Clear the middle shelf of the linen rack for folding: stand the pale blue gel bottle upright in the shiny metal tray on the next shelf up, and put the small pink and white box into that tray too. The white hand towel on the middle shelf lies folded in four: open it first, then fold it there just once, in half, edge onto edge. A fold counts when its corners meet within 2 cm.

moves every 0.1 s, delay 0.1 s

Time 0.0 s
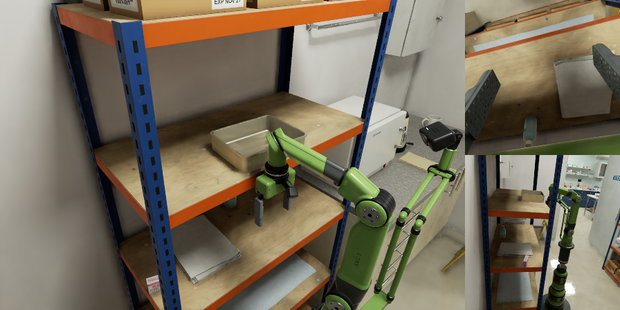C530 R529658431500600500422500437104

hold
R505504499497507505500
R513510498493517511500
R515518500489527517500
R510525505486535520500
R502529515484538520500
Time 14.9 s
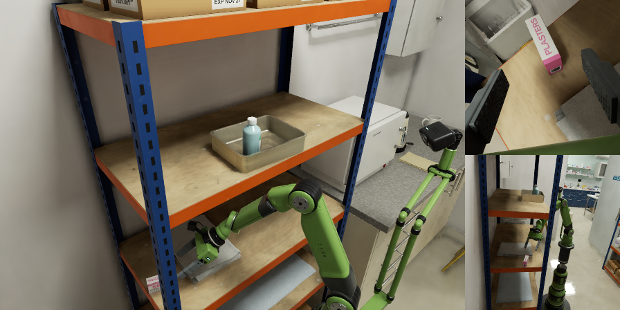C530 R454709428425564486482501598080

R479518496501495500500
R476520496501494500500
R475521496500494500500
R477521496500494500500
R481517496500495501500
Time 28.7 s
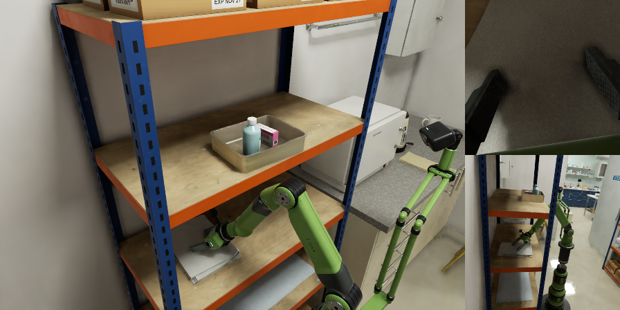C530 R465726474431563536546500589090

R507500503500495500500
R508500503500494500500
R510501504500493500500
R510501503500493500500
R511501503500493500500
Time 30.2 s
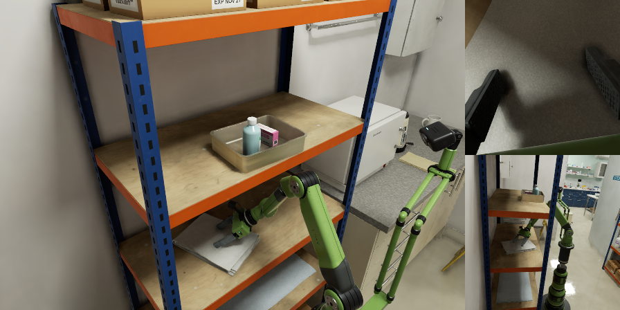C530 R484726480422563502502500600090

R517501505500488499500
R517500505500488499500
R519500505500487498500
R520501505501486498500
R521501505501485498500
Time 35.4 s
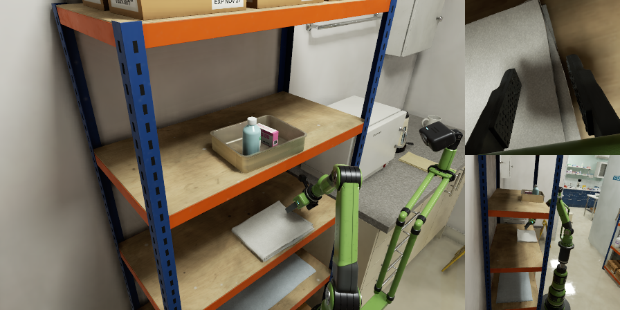C530 R561722515461582543580506560050

hold
hold
R499505500
R499510500
R499513500
R500513500
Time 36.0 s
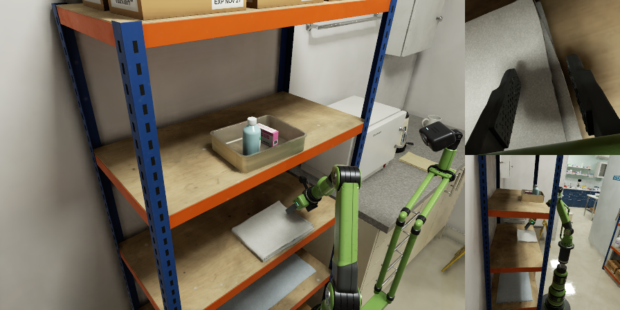C530 R561724515463582543581505559050

R500511500
R500509500
hold
R500502500
hold
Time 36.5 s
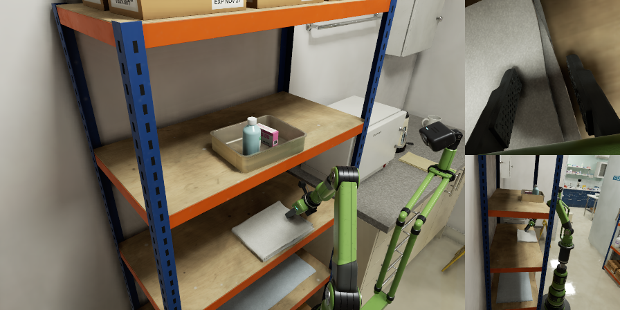C530 R561729515462582543580506559050

hold
R500500500500500500460
R500500500500500500460
R500500500500500500460
R500501500500500500460
R500501500500500500490
R500500500500500500490
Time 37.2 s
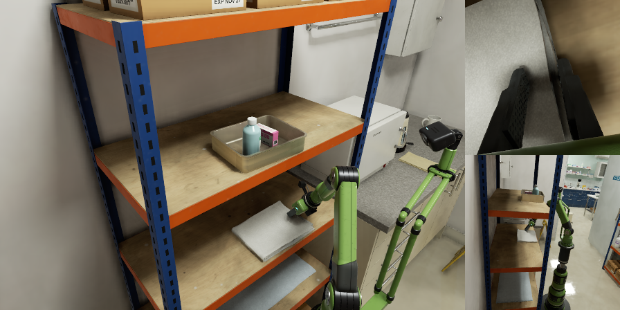C530 R561729515462582543580506559017

R500500500500500500495
R500500500500500500495
hold
hold
hold
R500500500500500500490
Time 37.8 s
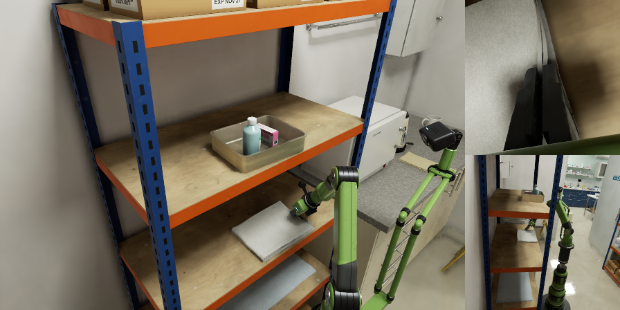C530 R561729515462582543580506559004

hold
hold
hold
hold
R494493496501500499500
R488487492502500497500
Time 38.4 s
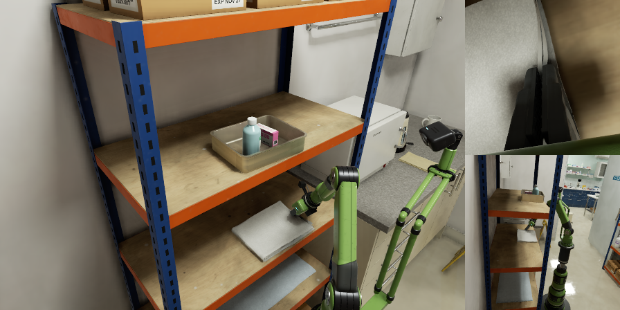C530 R560729515462582543580506559004

R484485488502501497500
R482486486502501498500
R484488487
R487492489
R493496494
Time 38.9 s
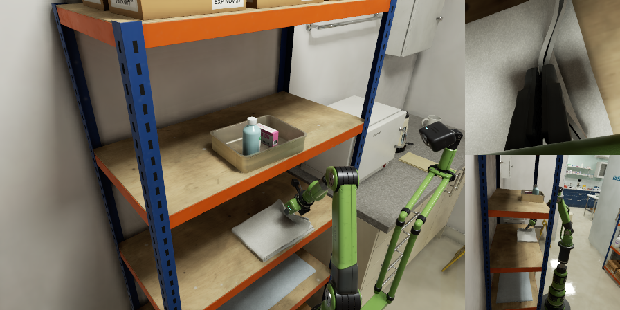C530 R552722509466582547581500558004

R497499498
hold
hold
hold
R488498491501499499500
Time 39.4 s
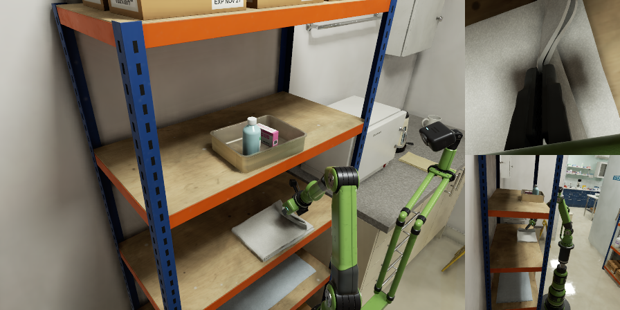C530 R551721508466582546581501558004

R475495480
R466494473501498499500
R462493469500496500500
R459493467501495501500
R458494466501494502500
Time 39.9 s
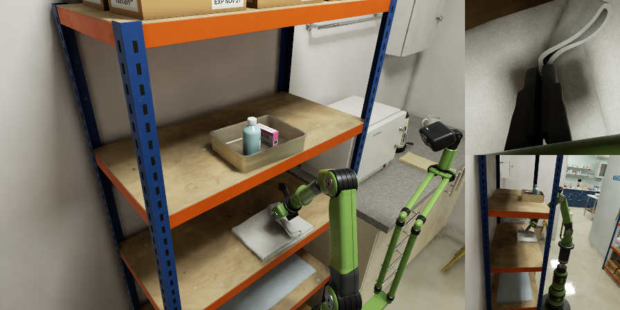C530 R535718495465581546579499562004

R458495465501493502500
R458495464501492501500
R457496464500490501500
R456498464499489501500
R456501464498487500500
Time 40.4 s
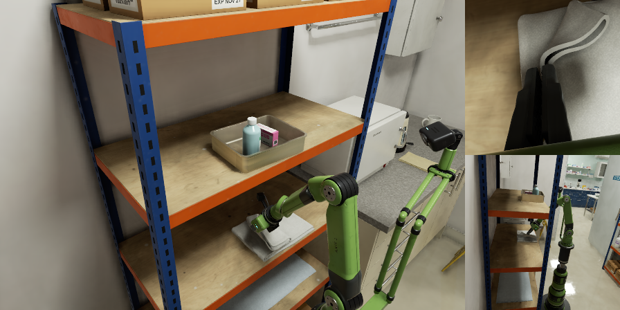C530 R512716476457580542569499572003

R456502464497485499500
R456503464496484498500
R456504464496484498500
R457506464496485498500
R458508464496486498500
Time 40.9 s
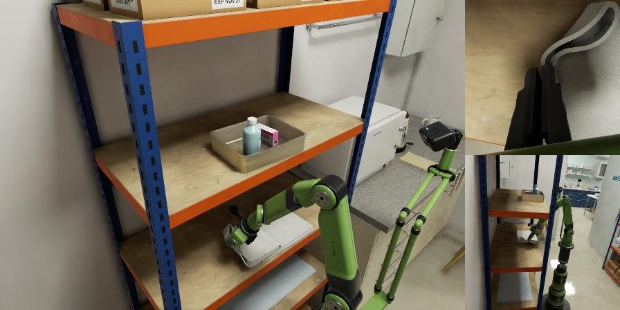C530 R488718457451583525548502588003

R458511464496486498500
R459514465496486497500
R461516467496487497500
R463518469496489497500
R470516475497491498500
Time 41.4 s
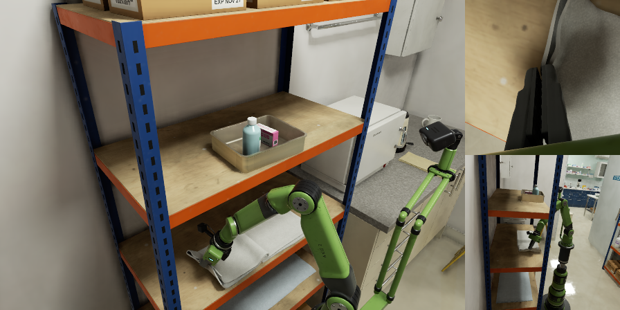C530 R467726438451587508526506596003

R478513481498493498500
R488507489498496499500
R496502497
hold
hold
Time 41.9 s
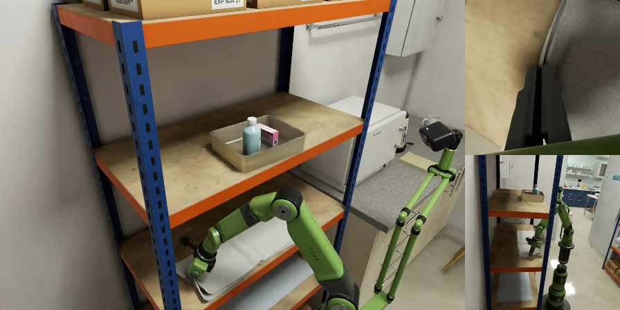C530 R459730431453588501518508598003

R500500501500500500537
hold
R500500500
hold
hold
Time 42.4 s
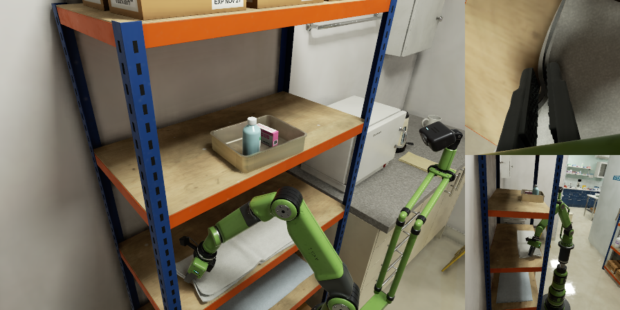C530 R459730431453588501518508598018

hold
hold
hold
R501492498501499500500
R503485494501498500505
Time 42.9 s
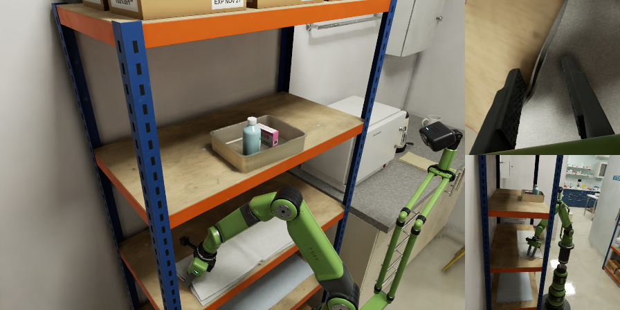C530 R459729431453588501517508598041

R508485486502495500500
R514489479503492500500
R519493473504489499500
R522496471504486498500
R521498473503484497500
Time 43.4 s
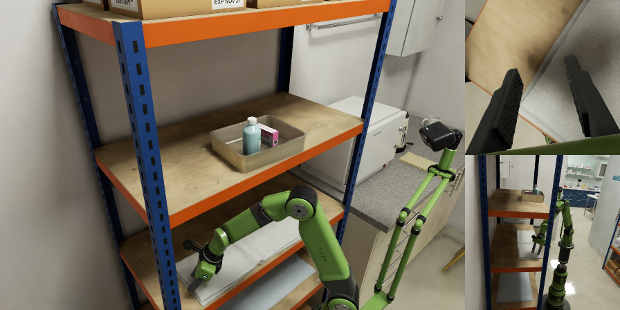C530 R466724421454589500504502600046

R517499480502486498500
R510499489501492499500
hold
hold
hold
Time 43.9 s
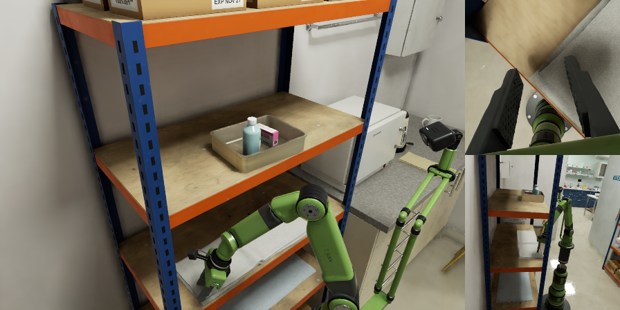C530 R472723414456590495487500599046

R500506502
R500512503501500500500
R501515503502500500500
R501515504503500500500
R501514504
R501510503502500500500
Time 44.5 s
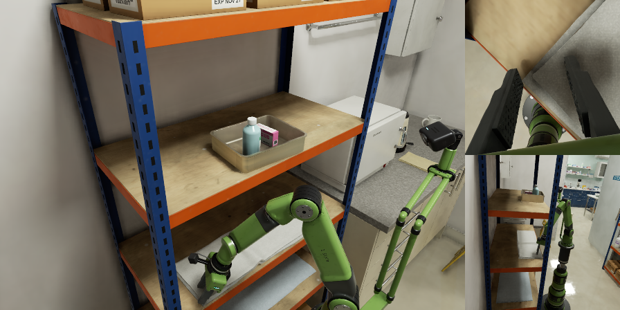C530 R472729415456590497487497599046

R500506502
R500502500
hold
hold
R500501500500500499490
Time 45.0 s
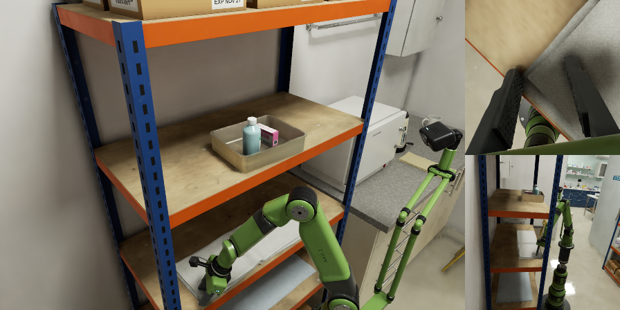C530 R472732416456590499487495599045

R500501500500500499490
R500501500500500500490
R500500500499500500490
R500500500499500500490
R499500500500500500490
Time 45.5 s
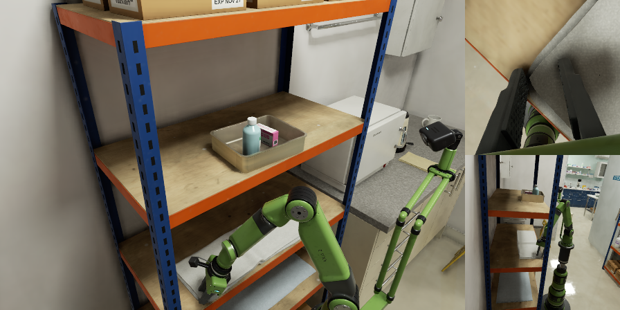C530 R472732416457590498487496599031

R500500500500500500490
R500500500500500500490
R500500500500500500492
R500500500500500500494
hold
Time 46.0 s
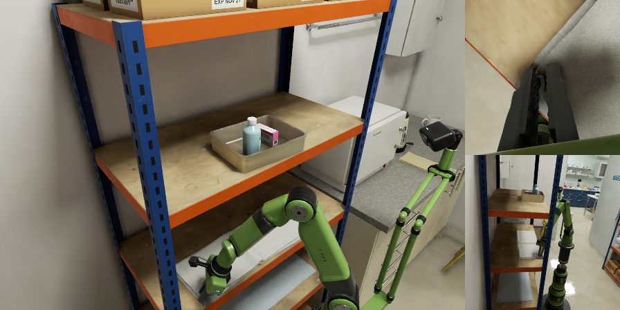C530 R472732416457590498487496599004

R500500500500500500495
hold
hold
hold
hold
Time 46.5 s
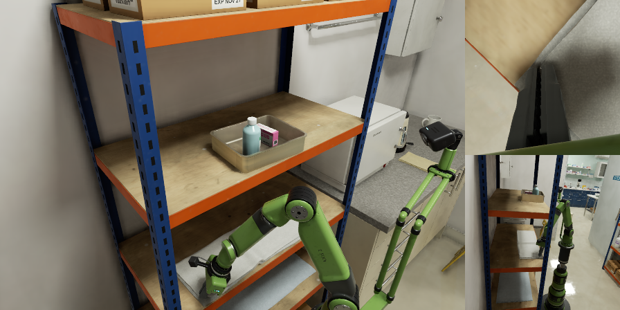C530 R472732416457590498487496599002

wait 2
R498494503499500501500
R496489507498500501500
R496488508497501500500
R497490507497501500500
R498494504
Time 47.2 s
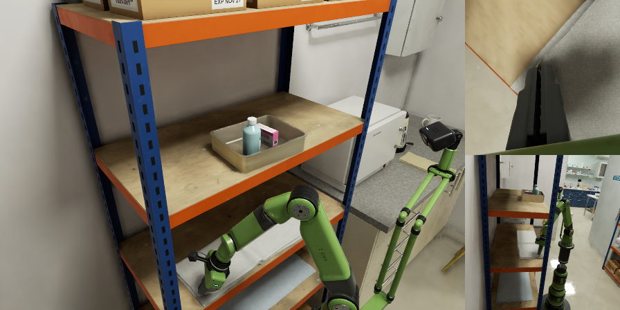C530 R471728418456590496488499599002

hold
hold
hold
R496494505499500503500
R491489510498500507500
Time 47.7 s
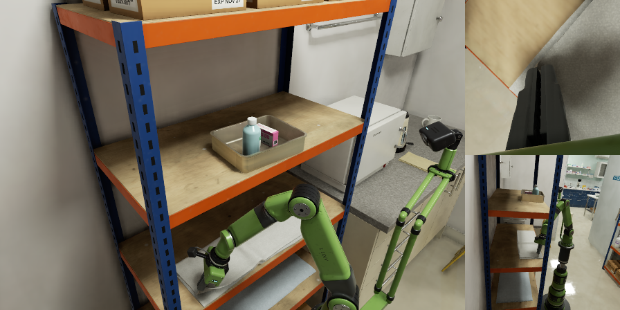C530 R470727419455589495488500599002

R488486514498500510500
R486484516498501512500
R484483519498502513500
R483484520498503513500
R482486522499504514500
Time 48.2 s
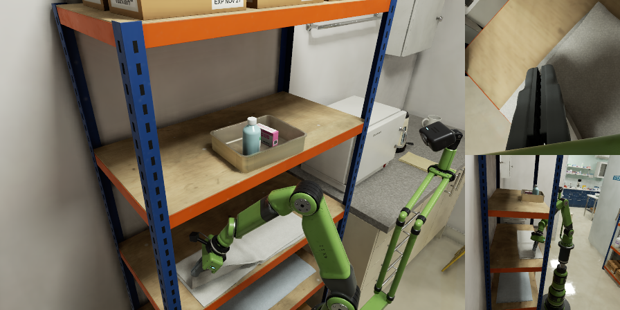C530 R463718428438578493490501599002

R481487523499505515500
R480487525500507515500
R479487527500509515500
R478489528501511515500
R477490531501512516500
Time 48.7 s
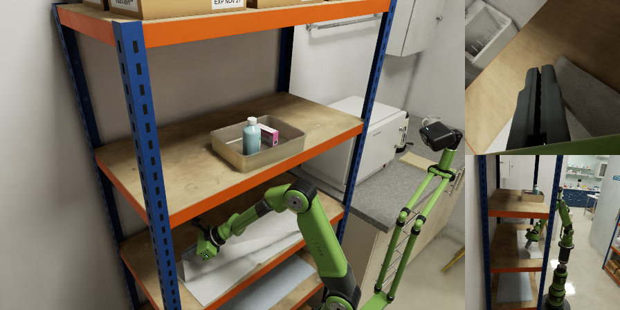C530 R451711443418557503504501600002

R475493535502513515500
R473496539503514515500
R472501540503513513500
R471505540503511510500
R471509537502504507500
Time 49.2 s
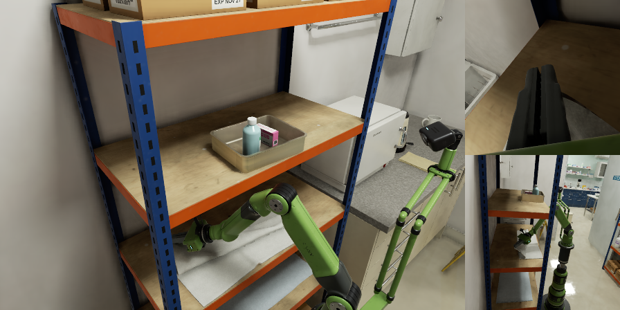C530 R436710463409534525526500596002

R472511534501498505500
R475513529500493502500
R478514524499490499500
R482516520499489495500
R484519519499490493500
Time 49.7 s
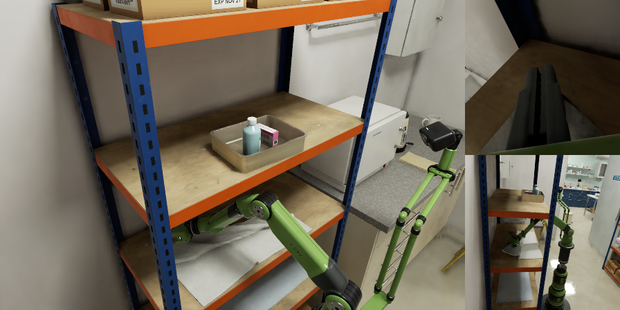C530 R424717478407533513514501599002

R486520517499492492500
R489519516499495492500
R492517514500497492500
R494513511501499494500
R497507506
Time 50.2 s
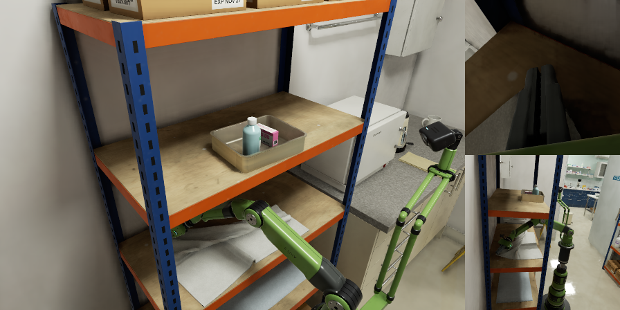C530 R418726486411546504505500600002

R499502502500500499500
R500500500
hold
hold
hold
R500500500500500500526
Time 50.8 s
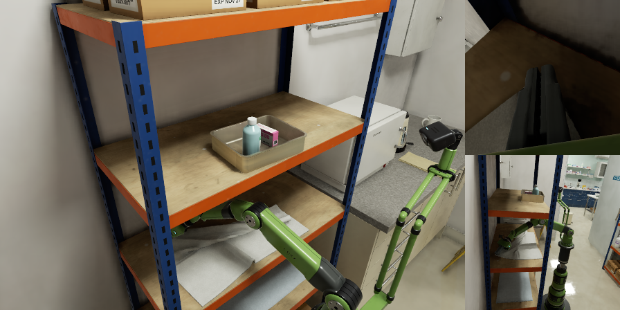C530 R418728487412547505505500600002

hold
hold
hold
hold
hold
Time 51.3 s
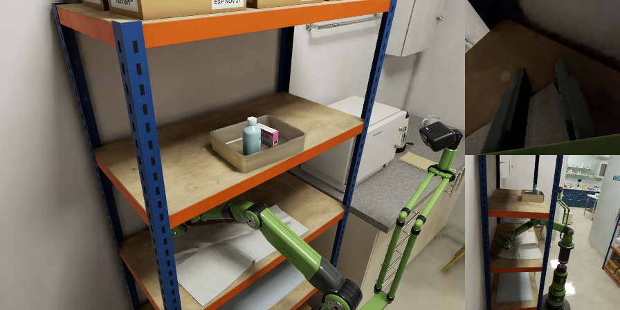C530 R418728487412547505505500600028

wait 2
R503489499
R508478498
R517475500
R525480503499501500517
R532489513497502499500
R538499525496503499500
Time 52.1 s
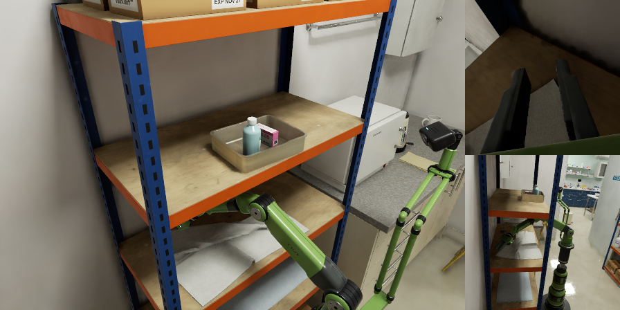C530 R425718487412547505506501600028

R542506534495504499500
R545508540495505499500
R548509539495506499500
R550507538495507499500
R551505536495507499500
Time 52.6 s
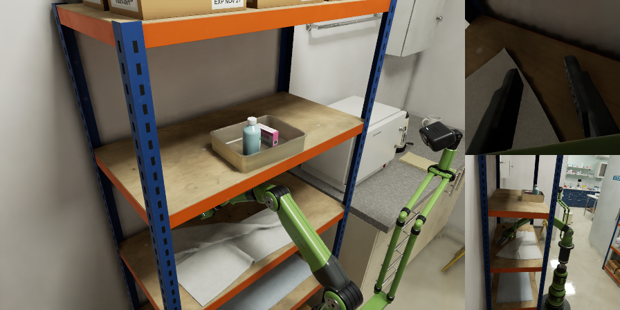C530 R451721507413549509516510598045

R554503534495508499500
R555502530496509499500
R557501528496509498500
R559500524496509498500
R560500521496510498500
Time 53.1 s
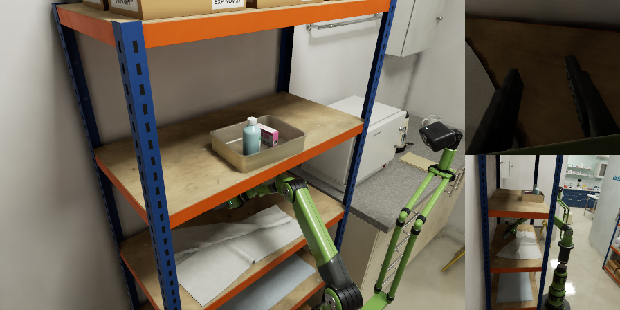C530 R478722522416552517530517594045

R562500516496511496500
R563501511496511495500
R563500504497510493500
R563501497498510490500
R563500488498510487500
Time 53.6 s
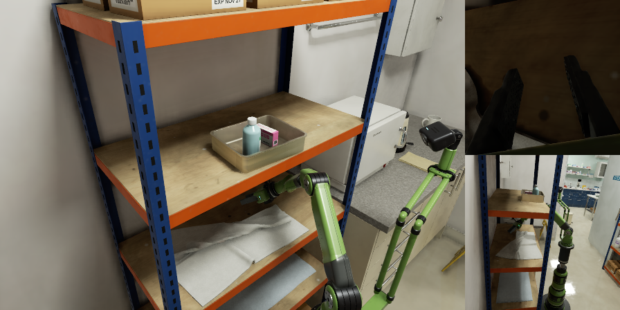C530 R516722529426561530551520584045

R561500481499509485500
R558498475500507484500
R554497471500506484500
R544496473500505486500
R532497478500504489500
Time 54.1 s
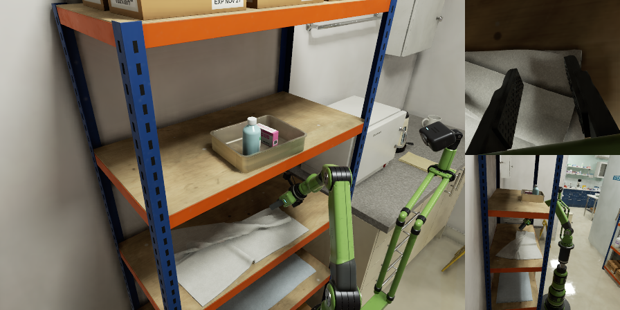C530 R544721519448576539565506576045

R517498487
R505499496
hold
hold
hold
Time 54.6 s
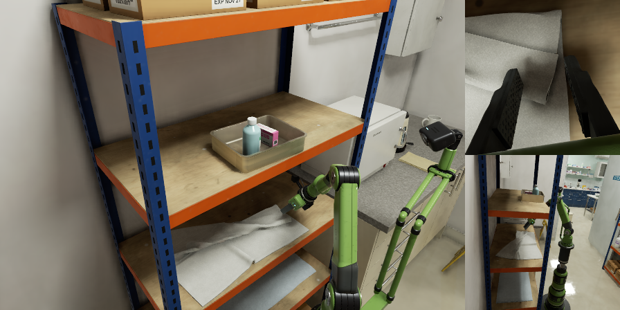C530 R553720513457581540568500573045

hold
R496506503498497500500
R492512507496494499500
R490516508496494499500
R492517507497495500500
R495517504498496500500
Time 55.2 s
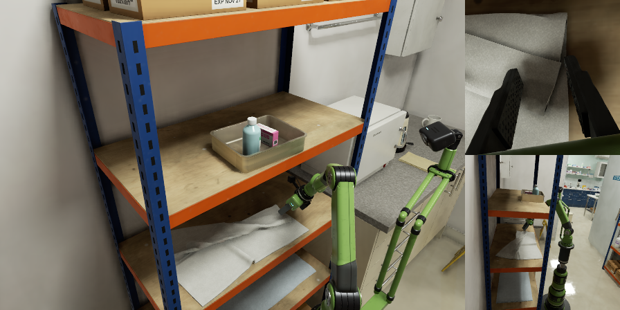C530 R550725515455583533562503578045

R497514502
R499508501
hold
hold
hold
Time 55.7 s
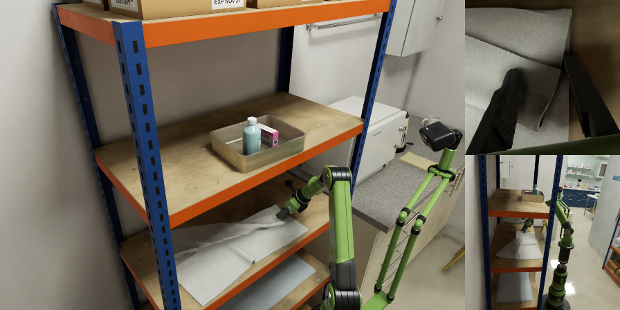C530 R549730516454583531560504580045

R500500500500500500460
R500500500500500500460
R500500500500500500460
R500500500500500500490
R500500500500500500490
R500500500500500500490
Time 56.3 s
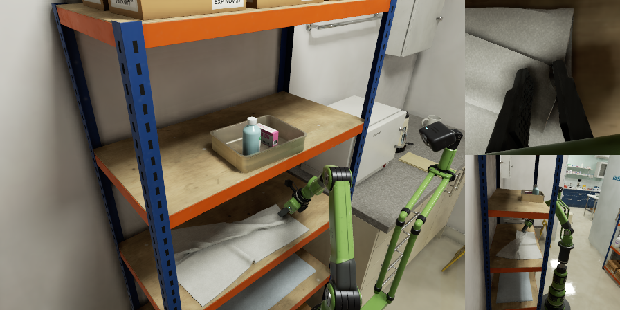C530 R549730516454583531560504580033

R500500500500500500490
R500500500500500500490
R500500500500500500490
R500500500500500500491
R500500500500500500490
